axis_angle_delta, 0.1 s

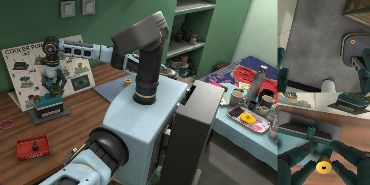R 583 -201 118, 0 0 -100, -20 -98 0, 17, tips 18 -16 131, 19 18 131, -19 20 131, -19 -20 132. L 337 472 221, 0 0 -100, 0 -100 0, 112, tips 19 66 131, 19 -66 131, -19 -66 131, -19 66 131. Base. Camera -160 576 811, 32 -78 -55, -89 -44 11

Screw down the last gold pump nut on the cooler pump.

right position: 0.0 0.0 0.0; gripper: 0.8; thumb: 0.0 0.5 0.0; index: 0.0 -0.4 0.0; middle: 0.0 0.1 0.0; ring: 0.0 0.1 0.0
left position: 0.0 0.0 0.0
base: 0.0 0.0 0.0
